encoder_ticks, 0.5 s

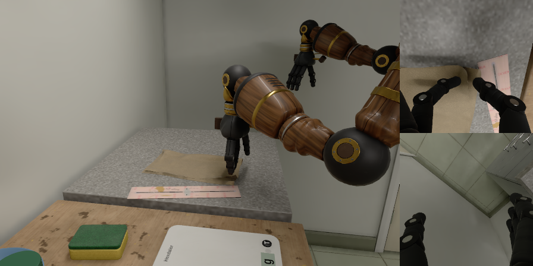R joints 53 0 61 0 -114 -90, 699 -237 187, 0 0 -100, 0 100 0, 126, tips 0 -75 145, 23 74 147, 0 74 147, -23 74 147. L joints 7 27 105 25 -113 -48, 459 384 47, -4 6 -100, -59 81 7, 18, tips 0 19 145, 23 -102 129, 0 -16 146, -23 -102 129. Torso joints 859. Camera -72 866 373, 78 -55 -31, -57 -82 0
2648,2048,2746,2048,750,1024,126,0,-75,145,23,74,147,0,74,147,-23,74,147,2126,2350,3244,2332,761,1503,18,0,19,145,23,-102,129,0,-16,146,-23,-102,129,859

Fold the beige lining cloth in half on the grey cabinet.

2648,2048,2746,2048,750,1024,126,0,-75,145,23,74,147,0,74,147,-23,74,147,2097,2365,3235,2368,821,1510,18,0,19,144,23,-102,129,0,-17,146,-23,-102,129,859
